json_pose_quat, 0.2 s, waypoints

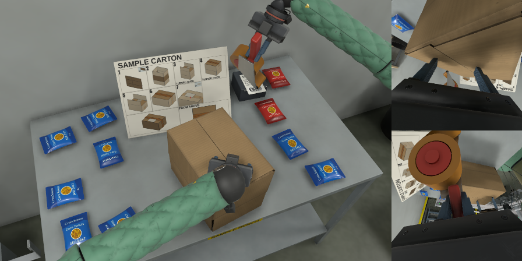R 950 -123 381, -15 50 -85, -85 -51 -14, 22. L 685 69 249, 57 -43 -70, 60 80 0, 88. Base. Camera 240 385 1110, 55 -25 -80, -39 -92 2
{"right": {"position": [0.950, -0.123, 0.381], "rotation": [0.188, -0.846, 0.460, 0.193], "gripper": 0.022}, "left": {"position": [0.685, 0.069, 0.249], "rotation": [0.368, 0.294, 0.873, -0.122], "gripper": 0.088}, "base": [0.000, 0.000, 0.000]}

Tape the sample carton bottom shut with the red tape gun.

{"right": {"position": [0.961, -0.088, 0.390], "rotation": [0.200, -0.813, 0.495, 0.233], "gripper": 0.000}, "left": {"position": [0.685, 0.070, 0.243], "rotation": [0.365, 0.295, 0.875, -0.118]}}
